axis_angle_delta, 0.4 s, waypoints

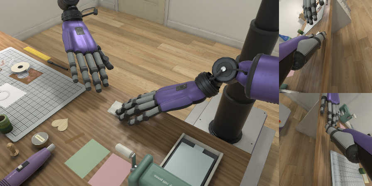R 512 -620 766, 20 -3 -98, 38 92 5, 51, tips 97 182 130, 47 251 170, 8 268 178, -31 253 170, -70 215 149. L 522 -176 705, 22 -1 -98, -42 90 -11, 55, tips 97 -182 130, 46 -255 164, 6 -272 173, -30 -253 170, -69 -212 154. Camera 1086 92 1438, -61 -43 -67, -58 82 1

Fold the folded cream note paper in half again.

right position: 0.0 0.0 0.0; rotation: 0.93 -0.37 0.00 0.1; gripper: 5.1; thumb: 0.0 -0.1 0.0; index: 0.0 0.0 0.1; middle: 0.0 0.0 0.0; ring: 0.0 0.0 0.0; little: 0.1 0.0 0.0
left position: -0.1 0.4 -1.3; rotation: 0.94 0.35 0.03 3.8; gripper: 4.0; thumb: 0.1 0.0 0.0; index: 0.2 0.8 1.0; middle: 0.3 0.7 1.0; little: -0.1 -0.3 -0.5
